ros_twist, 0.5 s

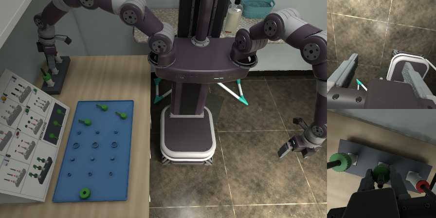R 28 -746 894, 13 -24 -96, -87 -49 1, 34. L 451 372 777, 0 0 -100, 0 -100 0, 94. Base. Camera 839 -183 1633, -59 0 -81, -1 100 1

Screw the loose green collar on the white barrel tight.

right_twist: {linear: {x: 0.003, y: 0.001, z: -0.001}, angular: {x: -0.01, y: -0.01, z: -1.50}}
right_gripper: {position: 0.028}
left_twist: {linear: {x: 0.000, y: 0.000, z: 0.000}, angular: {x: 0.00, y: 0.00, z: 0.00}}
left_gripper: {position: 0.094}
cmd_vel: {linear: {x: 0.000, y: 0.000}, angular: {z: 0.000}}
